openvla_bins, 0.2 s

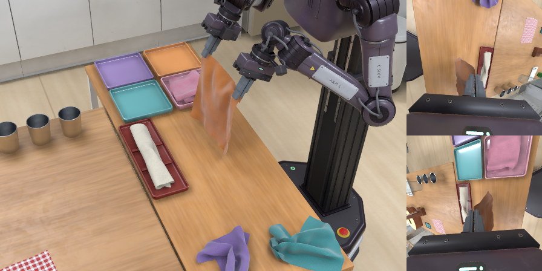R 11 -251 1888, -47 77 43, 78 13 61, 2. L 99 -115 1753, -46 78 42, -78 -14 -61, 2. Base. Camera 1339, 3 -74 -67

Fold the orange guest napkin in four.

128 127 128 129 131 125 1 129 128 127 130 130 125 10 128 128 128
